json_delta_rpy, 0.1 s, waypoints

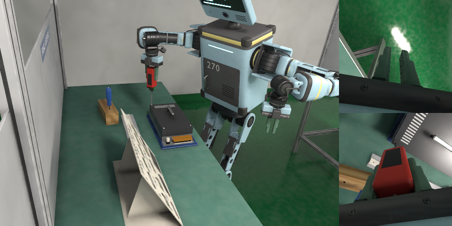R 424 -194 252, -2 1 -100, -32 95 2, 42. L 262 452 183, 0 1 -100, -60 80 0, 16. Base. Camera 1329 960 806, -60 -66 -46, -76 65 6

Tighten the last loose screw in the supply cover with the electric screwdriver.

{"right": {"position": {"x": -0.3, "y": 0.1, "z": -5.8}, "rotation": {"roll": 0.1, "pitch": 0.2, "yaw": 0.0}, "grip": 0.29}, "left": {"position": {"x": 0.5, "y": -0.2, "z": 0.7}, "rotation": {"roll": -0.1, "pitch": -0.2, "yaw": -0.1}}}
